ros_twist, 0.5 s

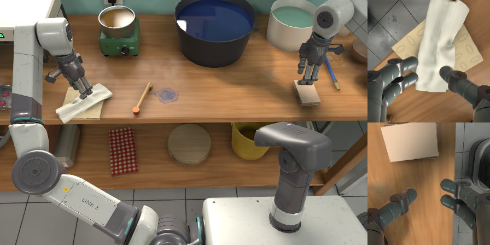R 668 -185 989, 0 0 -100, -100 3 0, 30, tips 0 -24 146, 12 23 147, -12 23 146. L 650 556 947, 0 0 -100, 67 74 0, 27, tips 0 23 145, 12 -21 146, -12 -21 146. Camera -6 238 1715, 56 -3 -83, -3 -100 2

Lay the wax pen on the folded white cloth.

right_twist: {linear: {x: 0.001, y: 0.001, z: 0.000}, angular: {x: 0.00, y: 0.00, z: 0.00}}
right_gripper: {position: 0.030}
right_thumb: {thumb_x: 0.000, thumb_y: 0.000, thumb_z: 0.000}
right_index: {index_x: 0.000, index_y: 0.000, index_z: 0.000}
right_middle: {middle_x: 0.000, middle_y: 0.000, middle_z: 0.000}
left_twist: {linear: {x: 0.004, y: -0.230, z: 0.022}, angular: {x: -0.01, y: 0.01, z: 0.44}}
left_gripper: {position: 0.032}
left_thumb: {thumb_x: 0.000, thumb_y: 0.000, thumb_z: 0.000}
left_index: {index_x: 0.000, index_y: 0.000, index_z: 0.000}
left_middle: {middle_x: 0.000, middle_y: 0.000, middle_z: 0.000}
